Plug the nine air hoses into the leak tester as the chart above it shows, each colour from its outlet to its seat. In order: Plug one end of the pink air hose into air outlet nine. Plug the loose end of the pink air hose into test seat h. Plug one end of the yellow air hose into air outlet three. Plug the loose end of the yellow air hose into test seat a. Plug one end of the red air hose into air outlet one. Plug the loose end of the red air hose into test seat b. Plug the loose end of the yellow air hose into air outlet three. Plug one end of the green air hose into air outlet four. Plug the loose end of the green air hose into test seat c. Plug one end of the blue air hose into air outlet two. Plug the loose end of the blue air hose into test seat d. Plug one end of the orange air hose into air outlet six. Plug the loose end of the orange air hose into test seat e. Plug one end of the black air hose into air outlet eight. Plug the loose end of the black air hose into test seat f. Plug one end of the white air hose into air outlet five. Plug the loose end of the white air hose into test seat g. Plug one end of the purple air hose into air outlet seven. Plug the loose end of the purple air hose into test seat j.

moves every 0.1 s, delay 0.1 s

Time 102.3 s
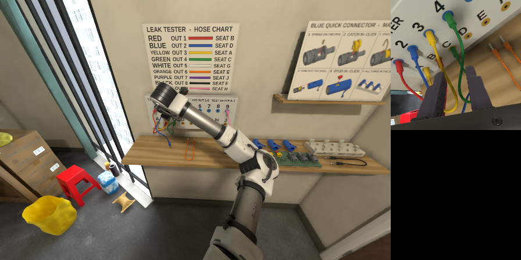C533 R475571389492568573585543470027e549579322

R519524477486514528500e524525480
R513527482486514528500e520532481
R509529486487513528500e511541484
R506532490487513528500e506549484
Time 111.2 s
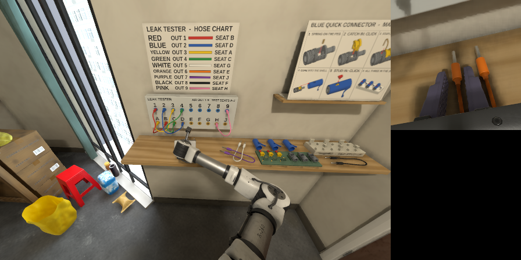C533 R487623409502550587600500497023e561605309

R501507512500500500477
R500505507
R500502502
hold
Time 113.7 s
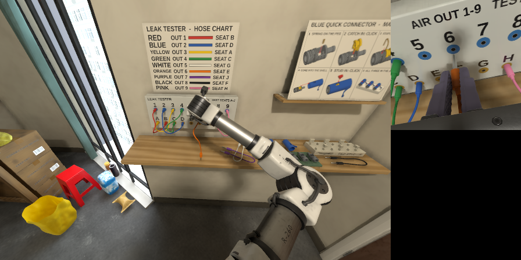C533 R505573406503550587600500497012e570577304

hold
hold
hold
hold
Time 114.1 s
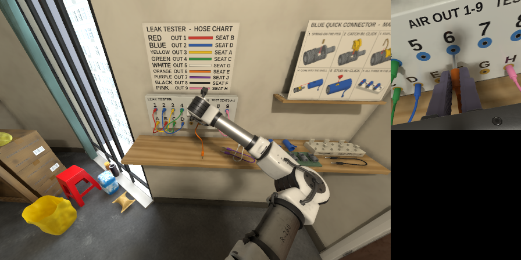C533 R505574406503550587600500497012e569578304

hold
hold
hold
hold
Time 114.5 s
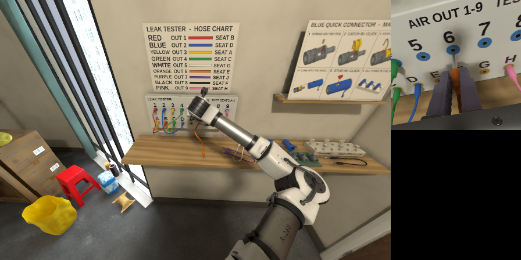C533 R505574406503550587600500497012e569578304

hold
hold
R500500501
R501500503500501500500
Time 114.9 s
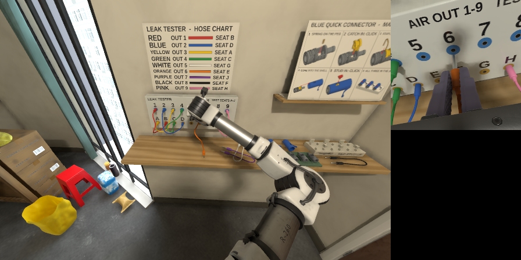C533 R505574406503550587600500497012e569578304

R501500506
R500500508
R500500510
R501500512
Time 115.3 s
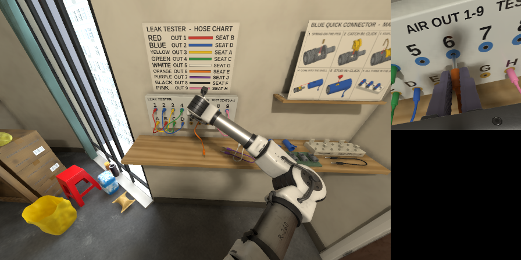C533 R505574409504550586600500496012e568578305

R501500515
R501500517
R501500517
R501501516
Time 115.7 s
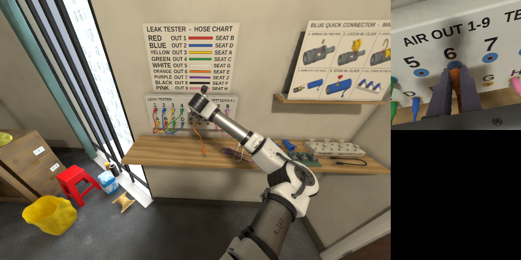C533 R505574414503551586600500496012e566577308

R501501512
hold
hold
hold
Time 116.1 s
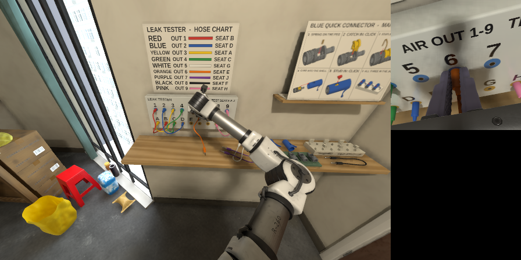C533 R505574417504551586600500496012e565577310

hold
hold
hold
hold
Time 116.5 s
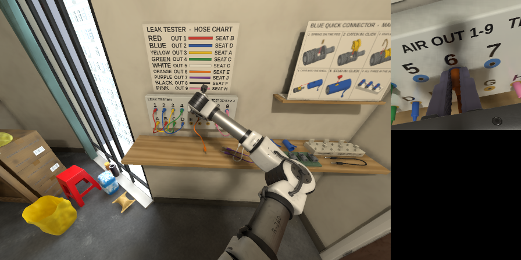C533 R505574417504551586600500496012e565577310

hold
hold
hold
hold
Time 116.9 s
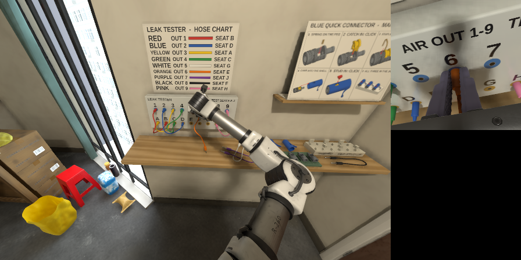C533 R505574417504551586600500496012e565577310

hold
hold
hold
hold
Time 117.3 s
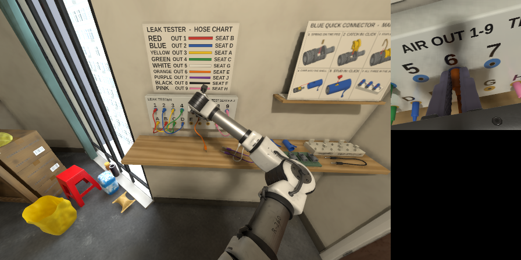C533 R505574417504551586600500496012e565577310

hold
hold
hold
hold
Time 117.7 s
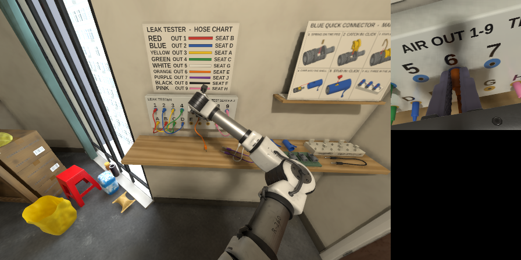C533 R505574417504551586600500496012e565577310

hold
hold
hold
hold
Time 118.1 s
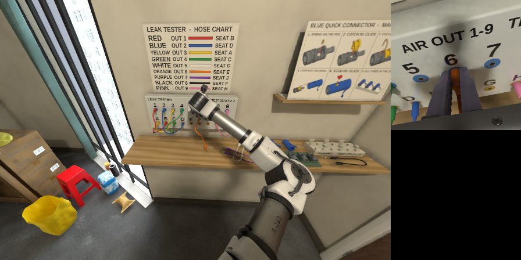C533 R505574417504551586600500496012e565577310

hold
hold
hold
hold
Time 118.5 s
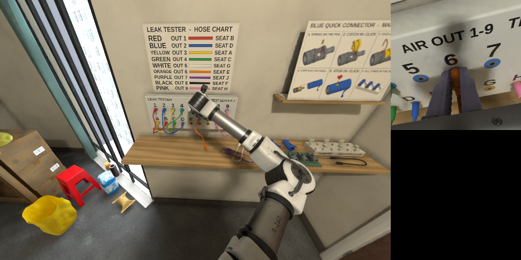C533 R505574417504551586600500496012e565577310

hold
R500501507502500500514
R500501504501500500505
R500502501501500500515
hold
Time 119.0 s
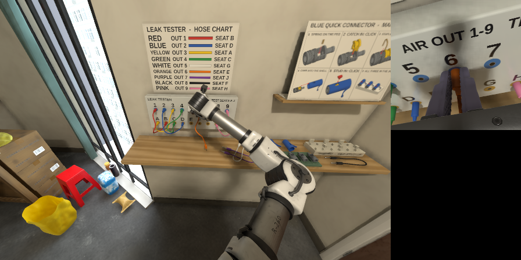C533 R505574417504551586600500496013e565577309

R501499495501500501500
R503488477499502504500e510492488
R506480457497506508500e515489482
R512489445494511515500
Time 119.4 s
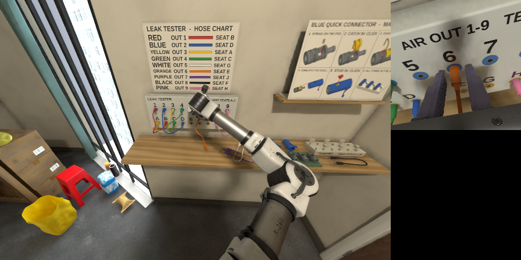C533 R506574415503551586600502495027e567576307

R518505443491515523500
R522514444490518526500
R521516445490519527500
R517519452489519528500
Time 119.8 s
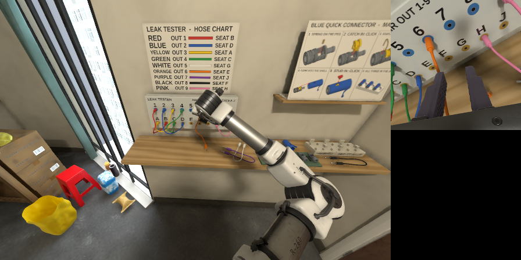C533 R513572389504561579591530473027e575581297

R514523462488519528500
R511526472488519528500
R507529478489519528500e503531486
R505531484489519528500e506521480
